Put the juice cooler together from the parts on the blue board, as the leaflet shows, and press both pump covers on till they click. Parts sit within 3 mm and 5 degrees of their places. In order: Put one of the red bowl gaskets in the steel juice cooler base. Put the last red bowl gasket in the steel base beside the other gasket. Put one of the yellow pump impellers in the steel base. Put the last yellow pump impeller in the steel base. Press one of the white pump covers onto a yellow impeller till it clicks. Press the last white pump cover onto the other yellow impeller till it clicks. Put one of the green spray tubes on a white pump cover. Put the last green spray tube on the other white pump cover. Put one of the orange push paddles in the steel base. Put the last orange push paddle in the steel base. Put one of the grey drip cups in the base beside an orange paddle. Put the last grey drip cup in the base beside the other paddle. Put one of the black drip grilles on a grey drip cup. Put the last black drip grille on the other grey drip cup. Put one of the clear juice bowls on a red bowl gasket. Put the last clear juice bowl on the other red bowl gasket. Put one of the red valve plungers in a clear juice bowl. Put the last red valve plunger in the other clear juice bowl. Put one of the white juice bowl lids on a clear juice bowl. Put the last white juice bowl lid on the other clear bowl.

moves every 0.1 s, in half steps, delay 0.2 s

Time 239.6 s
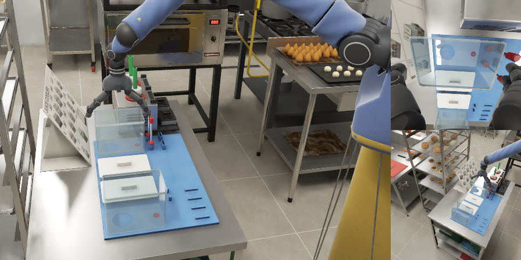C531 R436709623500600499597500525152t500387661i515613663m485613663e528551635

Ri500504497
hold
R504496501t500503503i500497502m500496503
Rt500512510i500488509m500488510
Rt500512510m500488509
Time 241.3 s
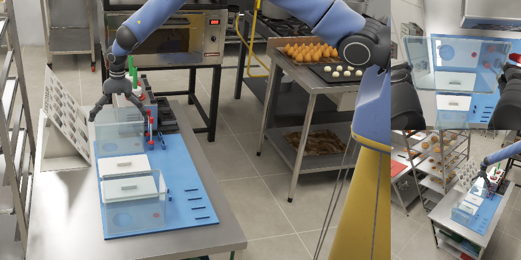C531 R436708622500600499597501525152t500395668i515606668m485606669e529549635

R504382510e524448485
R503382514e523452483
R498382521e523456486
R498384527
R501388533
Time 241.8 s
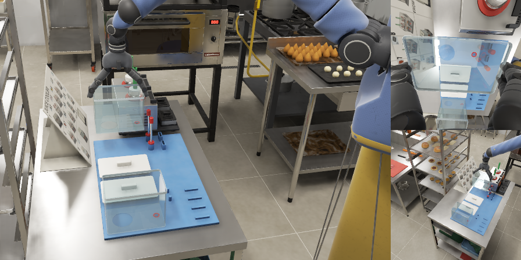C531 R436679626499600499597501525152t500395668i515605668m485606669e539531633

R503388537
R504390544
R504394550
R505398559
R508408568
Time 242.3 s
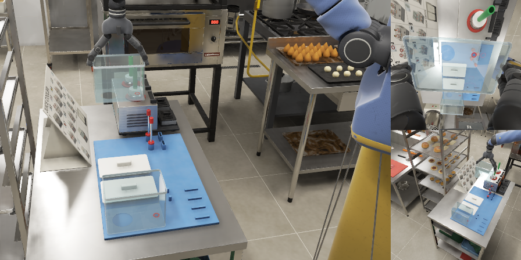C531 R436650636499600499597501525152t500395668i515605668m485606669e550518632

R511418579
R516430588
R521444598503500500500
R523462603
R525478608
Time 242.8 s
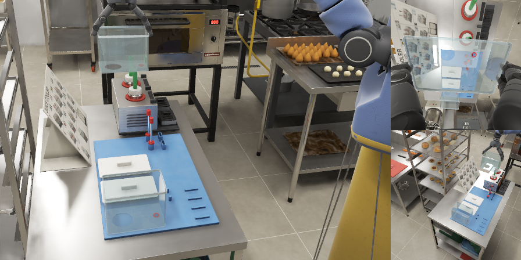C531 R439631659499600499597501526152t500395668i515605668m485606669e557512635

R525490610
R525502610
R523510609
R523520606
R522528599
